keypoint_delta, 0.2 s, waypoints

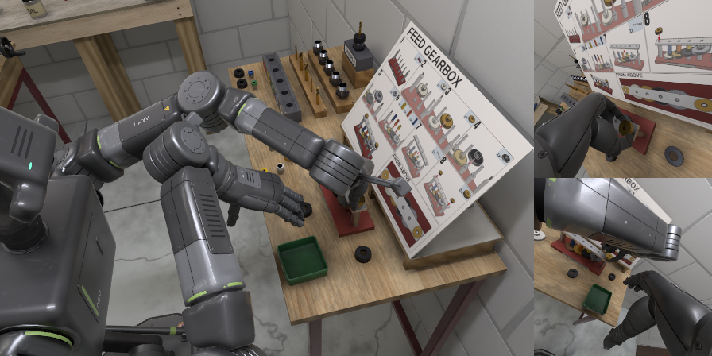R -64 572 422, 0 100 0, 99 0 14, 96, tips 15 -12 123, 21 106 124, 4 106 125, -13 107 122, -28 104 102. L 124 671 525, 0 100 0, -44 0 -90, 13, tips 16 -27 124, 15 -65 125, 6 -44 63, -10 -42 56, -22 -42 51. Base. Camera 782, -8 74 66, 99 10 0

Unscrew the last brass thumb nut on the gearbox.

R500500500500499500500499500 L499500499508499511493499490t501487497i502514496m500500500r500498499l501501500 B500500500
